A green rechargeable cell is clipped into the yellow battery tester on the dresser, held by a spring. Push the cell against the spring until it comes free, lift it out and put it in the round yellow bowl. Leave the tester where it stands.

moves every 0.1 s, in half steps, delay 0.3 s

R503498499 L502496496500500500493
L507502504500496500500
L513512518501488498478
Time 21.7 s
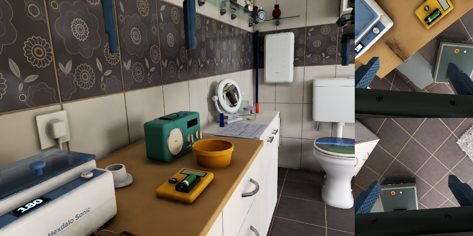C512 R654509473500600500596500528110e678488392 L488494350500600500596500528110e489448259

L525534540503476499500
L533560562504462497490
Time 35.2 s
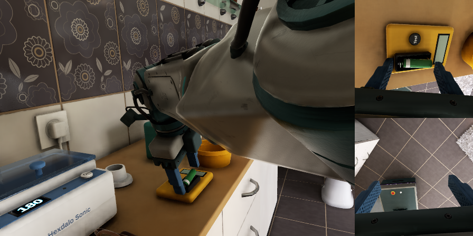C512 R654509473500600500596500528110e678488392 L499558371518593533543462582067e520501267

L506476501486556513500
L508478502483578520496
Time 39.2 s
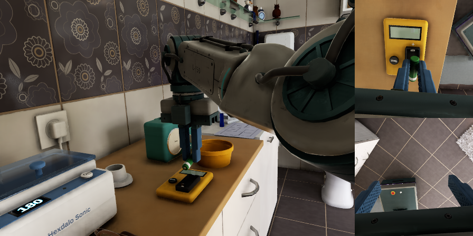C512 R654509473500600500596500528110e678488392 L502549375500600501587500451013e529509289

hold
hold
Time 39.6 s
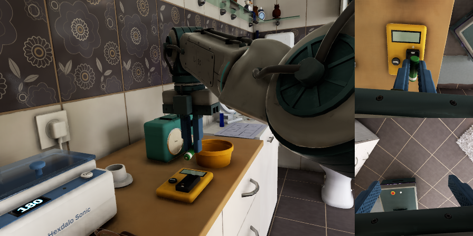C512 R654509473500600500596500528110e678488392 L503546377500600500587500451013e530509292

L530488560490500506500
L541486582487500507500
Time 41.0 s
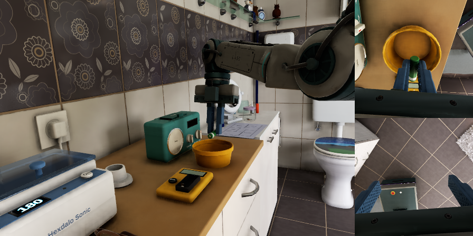C512 R654509473500600500596500528110e678488392 L520547415489598481587500451013e556503339

hold
hold
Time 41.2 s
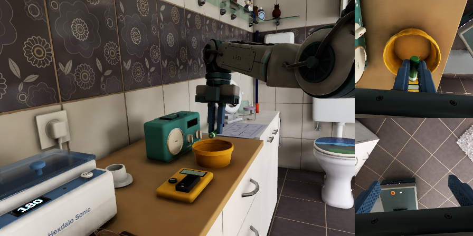C512 R654509473500600500596500528110e678488392 L520547415489598482587500450013e556503340

hold
hold
L500498496
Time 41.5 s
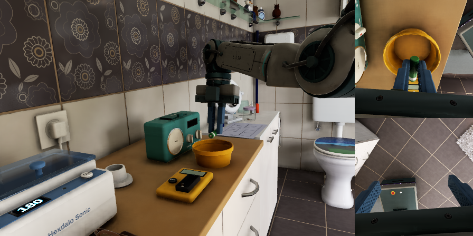C512 R654509473500600500596500528110e678488392 L520547415489598481587500450013e557502340

hold
hold
L499498497
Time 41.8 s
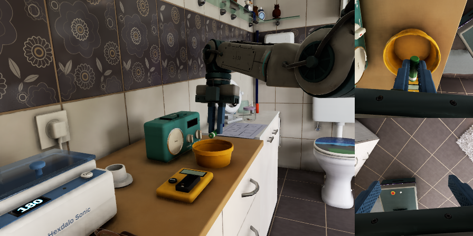C512 R654509473500600500596500528110e678488392 L520547415489598481587500450013e556502340

hold
hold
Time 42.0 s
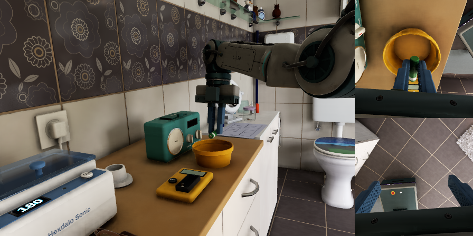C512 R654509473500600500596500528110e678488392 L520548415489598481587500450013e556503340

L499506497
L497516496
L496534495
L493550496
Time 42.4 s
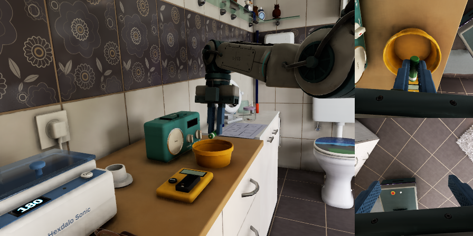C512 R654509473500600500596500528110e678488392 L520548415489598481587500450013e556503340

L495558497
L495558497
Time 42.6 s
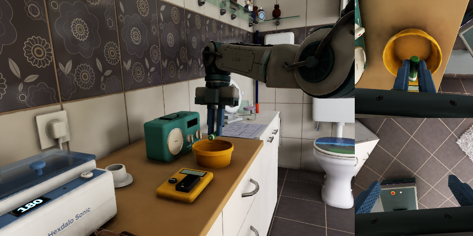C512 R654509473500600500596500528110e678488392 L519549415489598481587500450013e556503340

L499550497
L502542496
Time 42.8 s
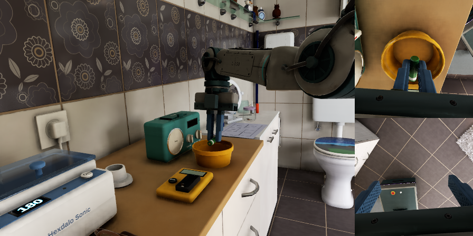C512 R654509473500600500596500528110e678488392 L519554415489598481587500450013e556503340

L502530496
L501518498
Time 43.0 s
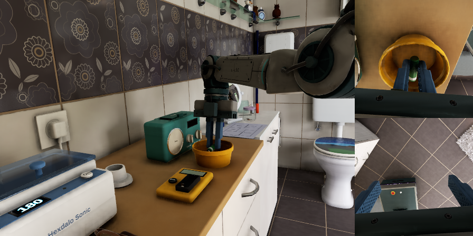C512 R654509473500600500596500528110e678488392 L518559415489598481587500450013e556503340

L501508498
hold
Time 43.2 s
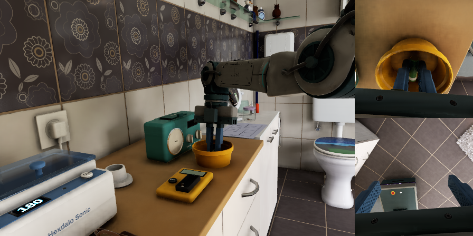C512 R654509473500600500596500528110e678488392 L518563415489598481587500450013e556503340

hold
hold
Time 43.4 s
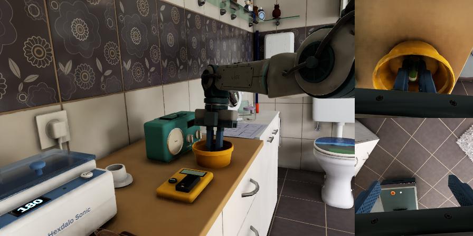C512 R654509473500600500596500528110e678488392 L518564415489598481587500450013e556503340

hold
L501496498500500500515
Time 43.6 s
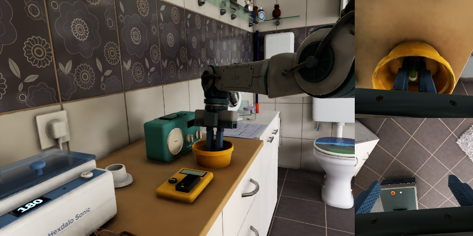C512 R654509473500600500596500528110e678488392 L518565415489598481587500450013e556502340

hold
hold
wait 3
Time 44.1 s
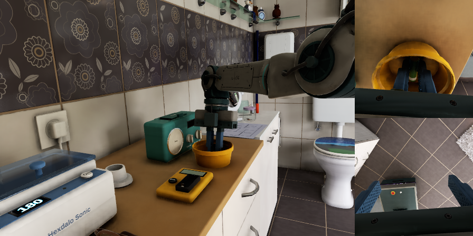C512 R654509473500600500596500528110e678488392 L518565415489598481587500450013e556502340

L502490496
L502480496
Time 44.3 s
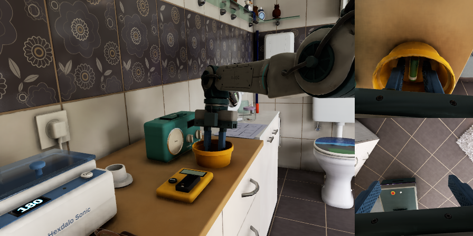C512 R654509473500600500596500528110e678488392 L518564415489598481587500450028e556502340

L502458496500500500504
L501432498
L503408495500500500517
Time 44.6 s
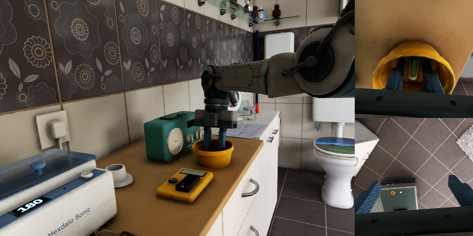C512 R654509473500600500596500528110e678488392 L518564415489598481587500450028e556502340

L506394492
L514392487500500500526
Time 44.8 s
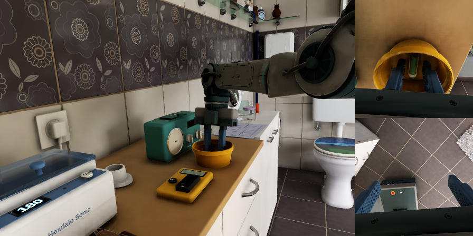C512 R654509473500600500596500528110e678488392 L518562415489598481587500450028e556503340

L518398482
L519414481500500500514
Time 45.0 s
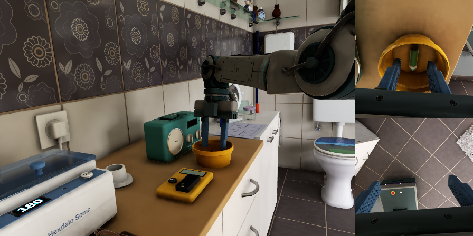C512 R654509473500600500596500528110e678488392 L518556415489598481587500450045e556503339

L515440483
L510464489
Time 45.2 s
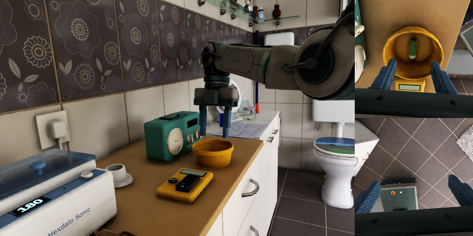C512 R654509473500600500596500528110e678488392 L519547414489598482587500450066e556503339

hold
hold
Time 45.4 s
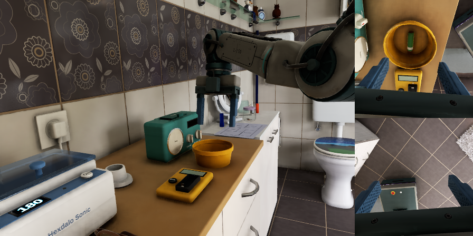C512 R654509473500600500596500528110e678488392 L520540413489598482587501450080e556504338

L501496498
hold
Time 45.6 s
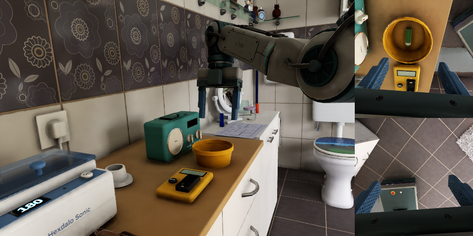C512 R654509473500600500596500528110e678488392 L521536412489598482587501450080e556504338

hold
hold
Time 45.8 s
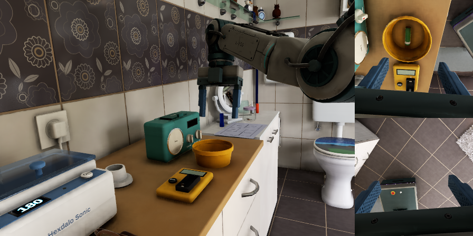C512 R654509473500600500596500528110e678488392 L522535411489598482587500450080e556504338

hold
hold
